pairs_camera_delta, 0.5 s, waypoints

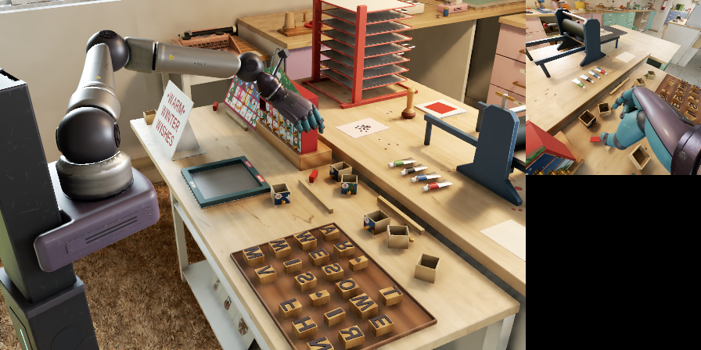R 130 -133 1466, 36 58 74, 73 31 -60, 35, tips 15 12 124, 15 81 125, 6 44 74, -10 40 66, -21 39 59. Base. Camera 788, -3 -87 -49

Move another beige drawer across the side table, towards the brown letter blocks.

position x=+116 y=+120 z=-126 rotation rx=-7.7 ry=-20.6 rz=-6.3 grip=+4 thumb thumb_x=+0 thumb_y=-4 thumb_z=+0 index index_x=+0 index_y=+3 index_z=+0 middle middle_x=+0 middle_y=+0 middle_z=-1 ring ring_x=+0 ring_y=+0 ring_z=+0 little little_x=+0 little_y=+0 little_z=+0 | base forward=+0 left=+0 turn_left=+0.0
